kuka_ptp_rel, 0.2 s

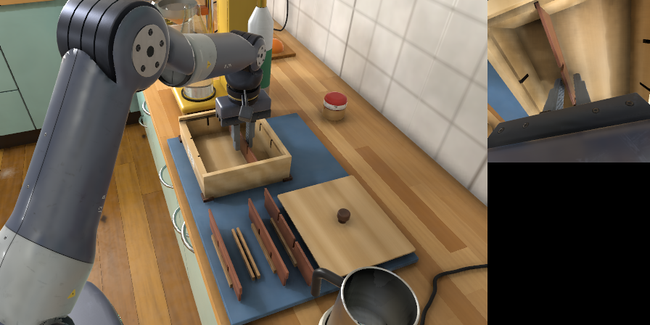R joints -29 49 59 0 71 -48, 555 276 962, 0 0 -100, -98 22 0, 20. Torso joints 505. Camera 184 -292 1499, 41 63 -66, 84 -54 1

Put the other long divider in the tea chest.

PTP_REL {A1 -0.01, A2 -0.14, A3 -0.06, A4 0.00, A5 0.19, A6 0.01}
